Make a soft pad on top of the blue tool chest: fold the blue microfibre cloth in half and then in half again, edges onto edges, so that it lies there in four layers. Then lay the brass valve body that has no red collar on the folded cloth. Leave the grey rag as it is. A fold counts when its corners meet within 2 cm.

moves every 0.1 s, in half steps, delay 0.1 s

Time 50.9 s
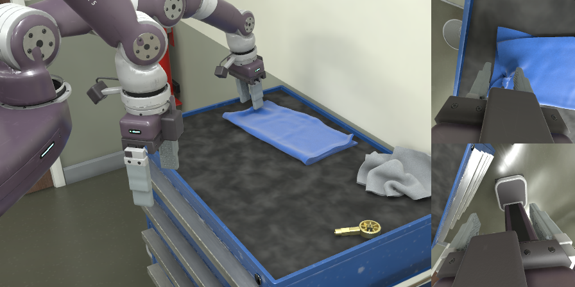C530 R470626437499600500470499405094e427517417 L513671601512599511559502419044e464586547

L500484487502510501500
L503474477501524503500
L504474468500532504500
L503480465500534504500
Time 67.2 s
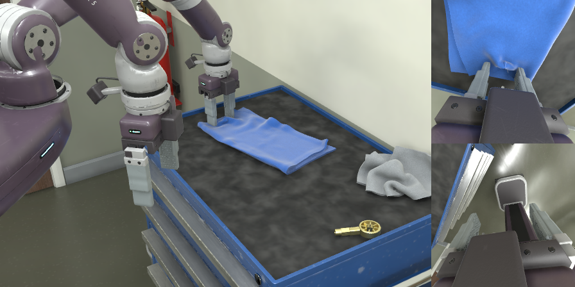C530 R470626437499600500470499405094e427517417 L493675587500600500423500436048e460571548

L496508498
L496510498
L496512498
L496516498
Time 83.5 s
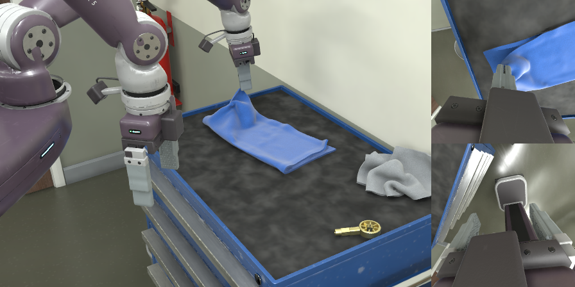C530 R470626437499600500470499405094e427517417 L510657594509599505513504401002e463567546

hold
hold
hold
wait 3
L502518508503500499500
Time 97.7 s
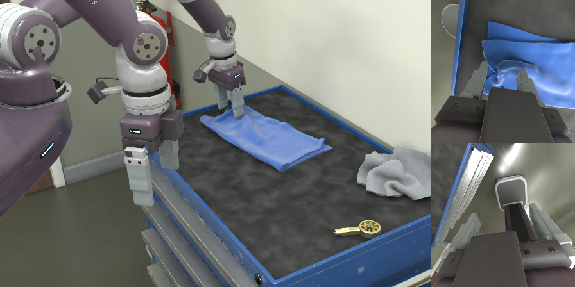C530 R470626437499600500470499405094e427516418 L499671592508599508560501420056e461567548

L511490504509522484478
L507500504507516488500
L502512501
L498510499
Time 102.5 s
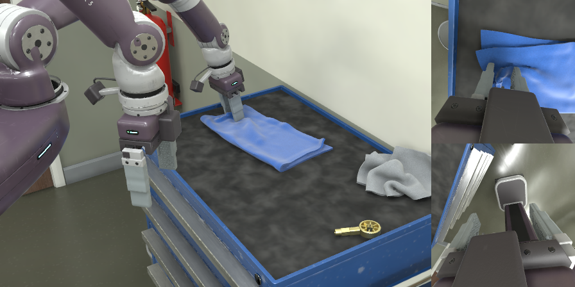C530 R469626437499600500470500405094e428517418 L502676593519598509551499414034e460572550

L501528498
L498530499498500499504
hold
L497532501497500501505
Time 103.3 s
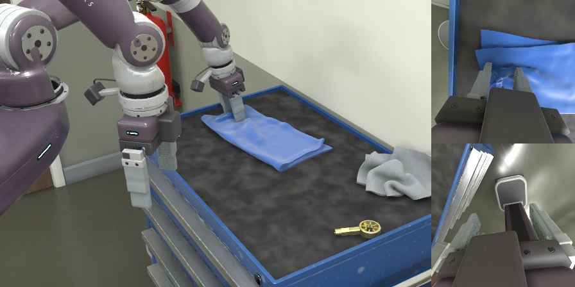C530 R469626436499600500470500405094e427517418 L502676594518598509551499414042e460573550

hold
L494534503
hold
hold
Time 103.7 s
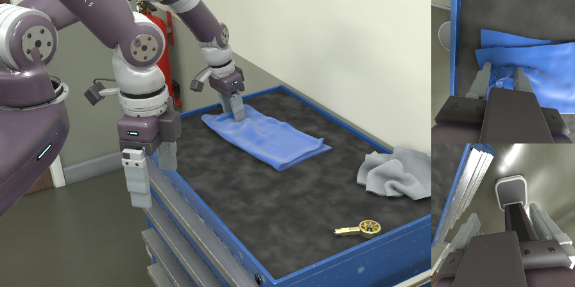C530 R469626436499600500470500405094e428517418 L502676594519598510551499414045e460573550

hold
L495534502499500502506
hold
L492534502497500501507
L491536504
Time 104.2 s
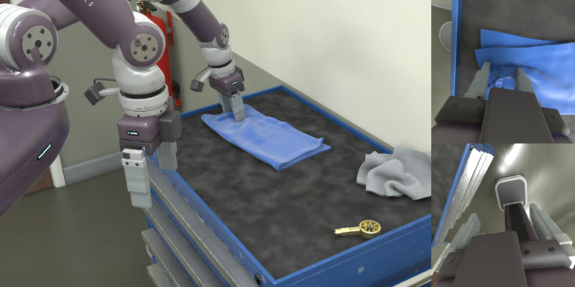C530 R469626436499600500470500405094e427517418 L502676595519598510551499414052e460573550

L492536502497500501506
L492536502
L491536504497500501507
L491536504
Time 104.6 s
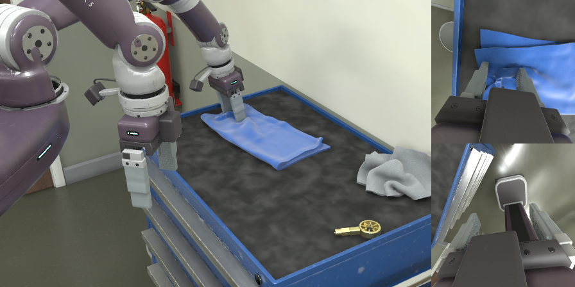C530 R469626436499600500470500405094e427517418 L501676595519598510551499414058e460574550

L491536504497500501506
L491536504
hold
hold
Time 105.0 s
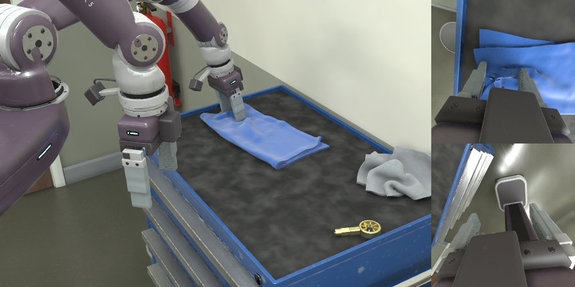C530 R469626436499600500470500405094e427517418 L501676596519598510551499414060e459574551

hold
L498508504
L495508502497500501503
L495494502499500502496
L493472496498500504490
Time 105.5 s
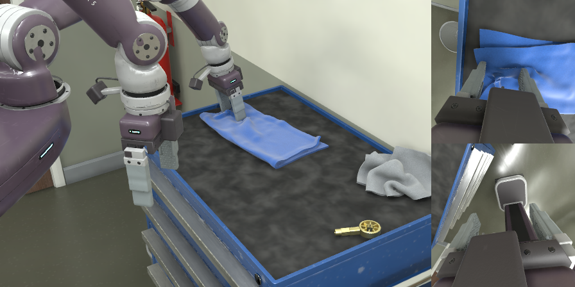C530 R470626438499600500470499405094e427517418 L501676597518598509551499414059e459573551

L491468488493496510500
L488474480488490518494
L488486480487488525496
L487494482487488525500
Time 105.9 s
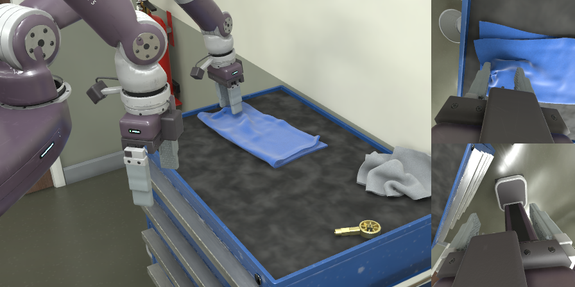C530 R470626437499600500470499405094e427516417 L499670594509600504555498417047e460570550

L491498491491492516500
hold
L496498498
hold
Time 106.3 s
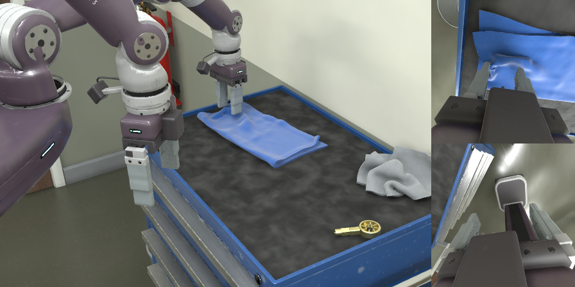C530 R470626437499600500470499405094e427516418 L498670593499600499559500420048e462574549

hold
hold
hold
hold
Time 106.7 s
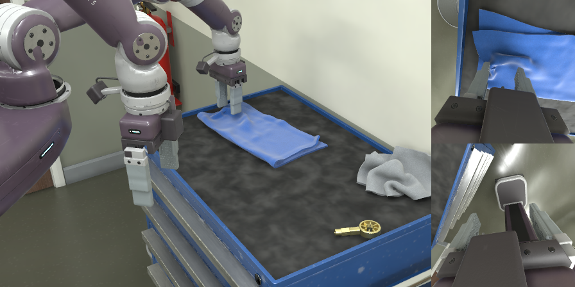C530 R470626437499600500470499405094e427516417 L498670593499600499559500419048e462574549

hold
L496498495504500502486
L493500492510502503500
L493500492515502506492
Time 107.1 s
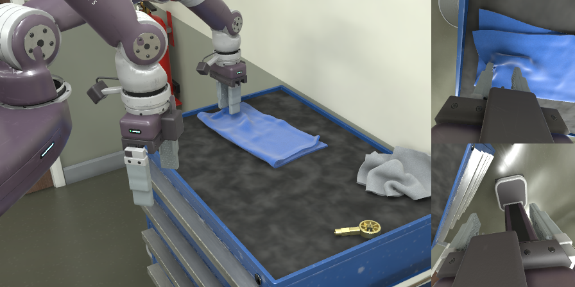C530 R470626437499600500470499405094e427516417 L498670593498600501559502419034e462573549

L494504494
L495506497504500502500
L495510497
L496510500
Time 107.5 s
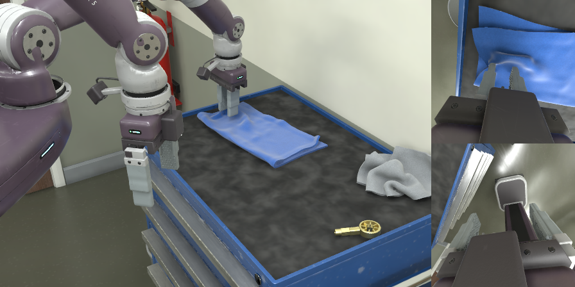C530 R470626437499600500470499405094e427516418 L497672592496600506559508419028e464571547

L496510500
L496508500
L496510500
L495512502
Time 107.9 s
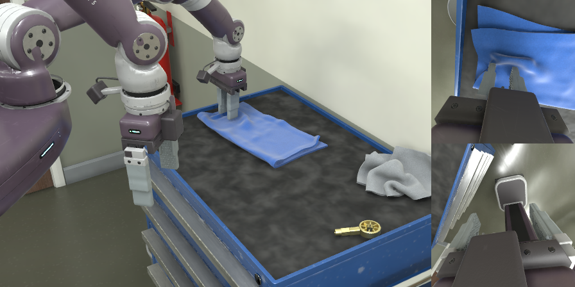C530 R470626437499600500470499405094e427516418 L497674592496600507558508419028e464573547

L496514500
L496516498
L496518498
L500500500500500500500
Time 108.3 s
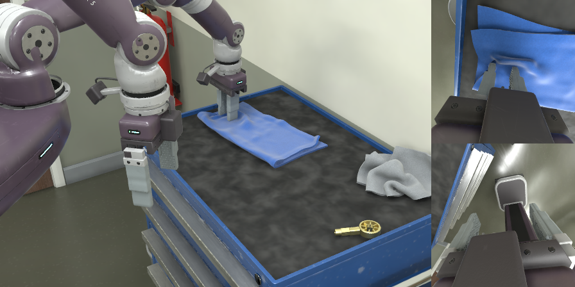C530 R469626437499600500470499405094e427516418 L497675592495600507558509419028e464575548

L498498499
hold
hold
hold
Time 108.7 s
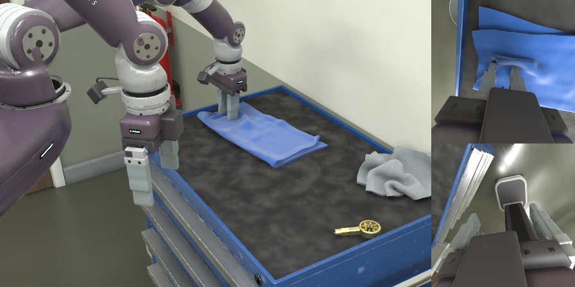C530 R470626437499600500470499405094e427517418 L497675593495600508558509419028e464575547

hold
hold
L495508497502500501500
L495512497508500507500
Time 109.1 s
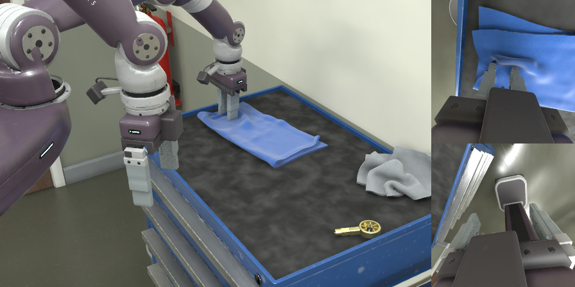C530 R470626437499600500470499405094e427517418 L497674593495600508558509419028e464574547

L495514497512500511500
L495514497514500512500
L495514497510500507500
L495516497504500502497
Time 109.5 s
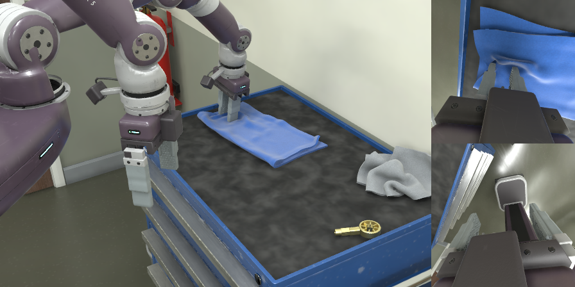C530 R470626437499600500470500405094e427516418 L497675593488598517557521421028e466575545

L495518497499500502490
L494516499499500502500
L495516497500500500509
hold
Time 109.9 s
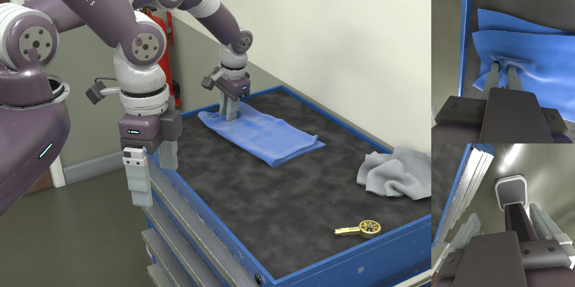C530 R469626437499600500470499405094e427517418 L497675593487597518557522421019e467576544

hold
hold
hold
L495518497497500501504
L494520499496500500500
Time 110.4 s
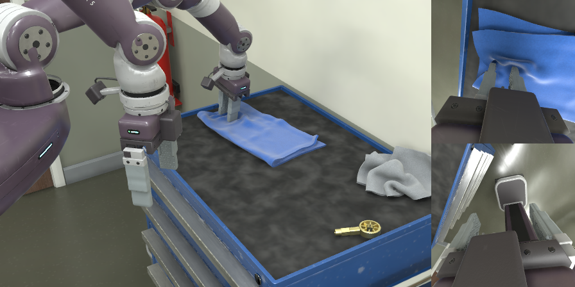C530 R469626437499600500470499405094e428517418 L497675593488597519557522421027e467575544

L494520499494500499505
L491520500495498497500
L491520500495498497505
L491520500495500497500
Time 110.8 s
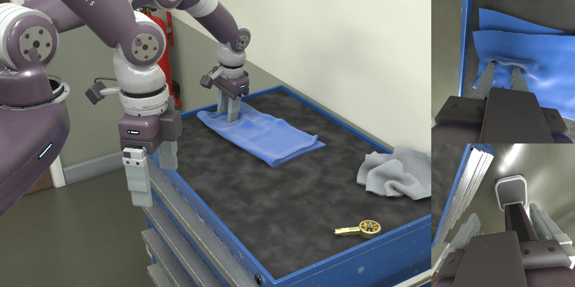C530 R469626437499600500470500405094e427517418 L497675593490598516558519421034e466576546

L491522500494500499505
L490520501496500500500
L490520501496500498506
L490522501496500498500
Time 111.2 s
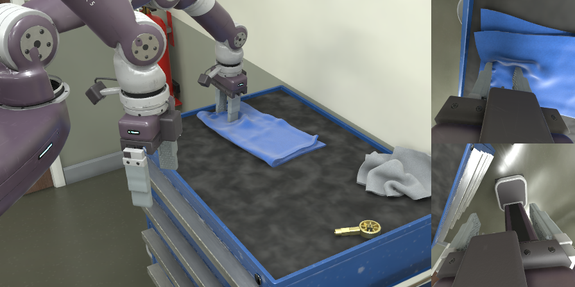C530 R469626437499600500470500405094e427517418 L496675594491599513558515420040e465576547

L491522500496500500505
L491520500496498500500
L491520500
hold
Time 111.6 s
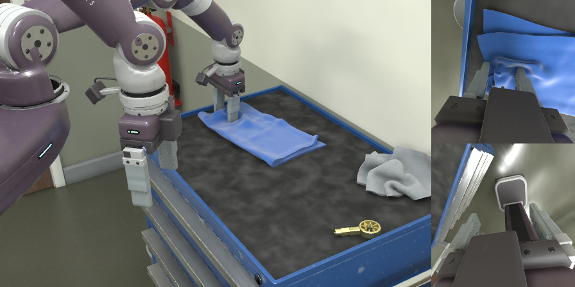C530 R469626437499600500470500405094e427517418 L496676595494599510559511420050e463577548

hold
hold
L499500502500500500500
L496500500501500503500
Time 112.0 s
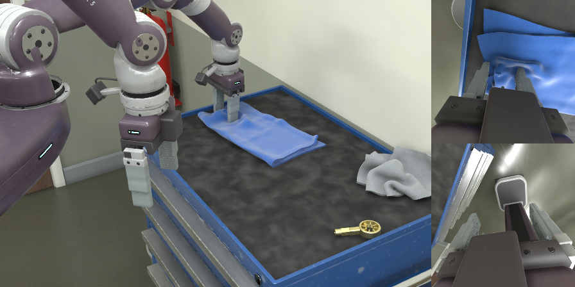C530 R469626437499600500470500405094e427517418 L496676595495599509559510420050e463577549

L495498497
L494480494501500503500
L496466495496500498510
L501464498490500493500
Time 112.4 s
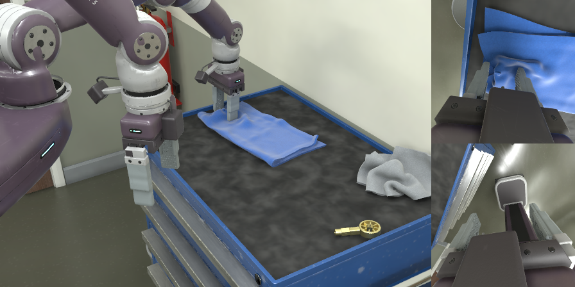C530 R470626438499600500470499405094e427517418 L495674595494599508559510420050e463575548

L504474500486500492500
L504488502491500495500
L502496501
hold
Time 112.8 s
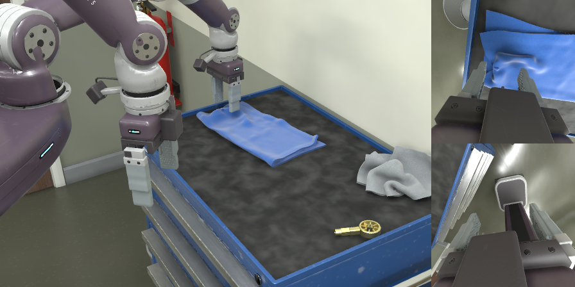C530 R470626437499600500470499405094e427516417 L496669595498600501559502419060e461573550

hold
hold
hold
hold
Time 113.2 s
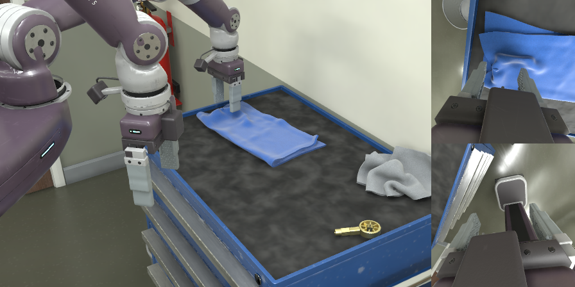C530 R470626437499600500470499405094e427516417 L497669595498600501559502419060e461573550

hold
L496498498
L496498498499502497503
L498498504499512493500
L501498507502522488493
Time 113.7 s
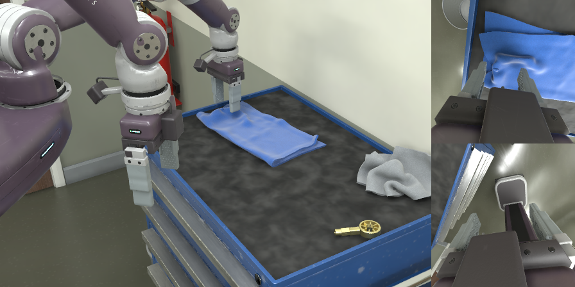C530 R470626437499600500470499405094e427516418 L497669595499600501559501419063e461573550

L501498510501526485500
L503498511501528482500
L503496511502530480500
L503496511502530480497
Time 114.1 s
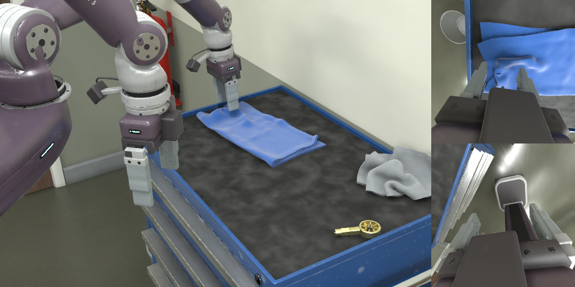C530 R470626437499600500470499405094e427516418 L498669598510600501543496410056e458572552

L501496510501530482500
L502498508501532482500
L503498511501532482500
L503498511502530480496
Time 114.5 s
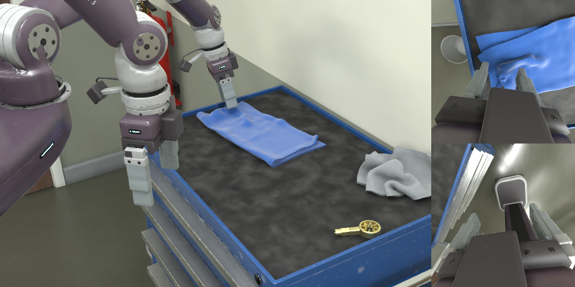C530 R470626437499600500470499405094e427516418 L499669600521598498523493403053e454573554

L502496508502530480500
L502496508503530481500
L502496508502530483500
L502498508501530482496
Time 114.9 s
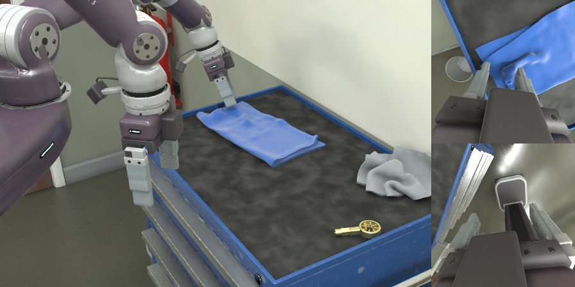C530 R470626437499600500470499405094e427516417 L500669603534594492496493400049e451577557

Re501500503 L502496508501528482500e485540515
L500498504500518488500
L497498496500506496500
L497496496
